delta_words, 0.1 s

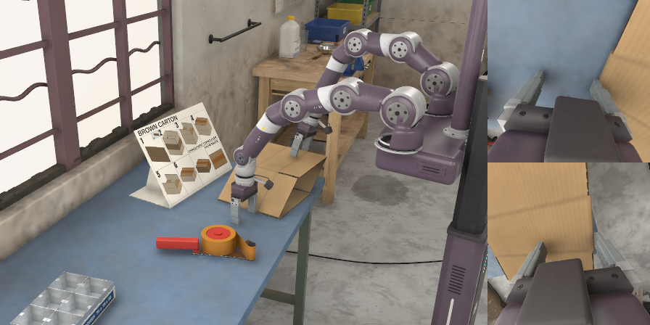R 236 816 2044, -27 96 -1, 51 15 85, 94. L 19 926 1716, -1 100 -1, 54 1 84, 92. Base. Camera 1718, 1 39 92, 100 -2 0

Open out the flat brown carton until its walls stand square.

R left 19 up 29 near 29 tipnear 1 L away 1 tipaway 0 open 2
